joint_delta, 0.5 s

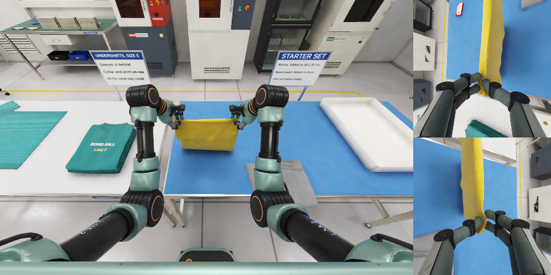R joints 31 -10 102 6 -103 1, 624 -126 308, 47 27 -84, 87 1 49, 1, tips 0 -7 142, 12 12 146, -12 10 146. L joints 31 -10 101 7 -103 2, 625 121 308, 47 -28 -84, -88 -1 -48, 0, tips 0 7 143, 12 -8 145, -12 -10 146. Torso joints 824. Base. Head 0 50. Camera 132 0 781, 64 0 -77, 0 -100 0

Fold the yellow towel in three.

R490503552519517489499t500515492i500484492m500485493 L491498553507516486500t500484491i500513494m500515493 B500500500
